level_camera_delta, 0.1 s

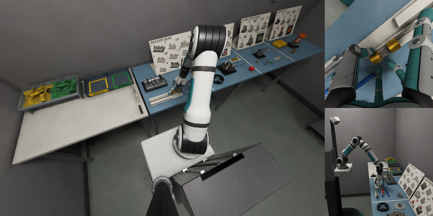R 140 749 627, -12 99 -3, -39 -2 92, 46, tips 0 -31 147, 110 -35 132, 18 25 147, -18 26 147, -113 -37 129. Base. Camera 783, 0 87 50, 100 0 0

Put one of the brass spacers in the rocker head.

R500500500500500500492t500503499i504499496m497496500r503496500l500500500 B500500500
